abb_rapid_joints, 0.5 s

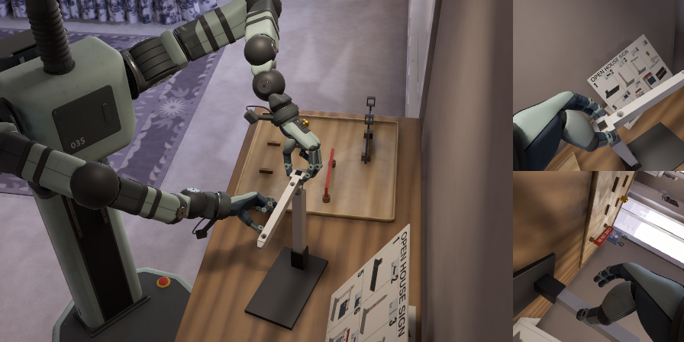R joints 91 -17 41 87 -20 40 -142, 439 253 866, 84 33 -42, -36 93 0, 52, tips 13 7 105, 20 71 105, 5 72 105, -9 34 55. L joints 134 66 59 121 61 15 -8, 510 279 1047, 17 -33 -93, -92 -39 -3, 25, tips 12 -18 104, 19 -56 105, 5 -55 105, -9 -36 47. Torso joints 738. Base. Camera 1237 -424 1918, -59 48 -65, 66 75 -5
T_ROB_R: MoveAbsJ [91.3,-17.4,41.4,87.5,-19.8,40.0,-142.4], vmax, fine, tool0;
T_ROB_R: g_MoveTo 51.6;
T_ROB_R: Set_thumb [12.7,7.2,104.7];
T_ROB_R: Set_index [19.9,71.1,105.5];
T_ROB_R: Set_middle [5.3,71.7,105.3];
T_ROB_R: Set_ring [-8.6,33.6,55.1];
T_ROB_L: MoveAbsJ [133.7,66.5,58.6,121.2,61.1,14.7,-8.4], vmax, fine, tool0;
T_ROB_L: g_MoveTo 24.8;
T_ROB_L: Set_thumb [12.3,-18.1,104.5];
T_ROB_L: Set_index [19.4,-55.6,105.3];
T_ROB_L: Set_middle [5.0,-55.2,105.1];
T_ROB_L: Set_ring [-8.5,-35.7,46.7];
Set_torso [737.8];
Set_base [0.0,0.0,0.0];

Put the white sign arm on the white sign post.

T_ROB_R: MoveAbsJ [91.3,-17.3,41.4,87.5,-19.8,40.0,-142.4], vmax, fine, tool0;
T_ROB_R: g_MoveTo 51.8;
T_ROB_R: Set_thumb [12.8,6.7,104.7];
T_ROB_R: Set_index [20.1,70.7,105.5];
T_ROB_R: Set_middle [5.3,72.3,105.3];
T_ROB_R: Set_ring [-8.6,33.6,55.0];
T_ROB_L: MoveAbsJ [133.2,71.0,58.7,121.4,56.6,13.3,-12.6], vmax, fine, tool0;
T_ROB_L: g_MoveTo 10.3;
T_ROB_L: Set_thumb [14.5,-48.2,93.5];
T_ROB_L: Set_index [18.0,-41.6,100.5];
T_ROB_L: Set_middle [4.3,-38.5,97.3];
T_ROB_L: Set_ring [-8.5,-35.3,47.0];
Set_base [0.0,-0.1,0.0];
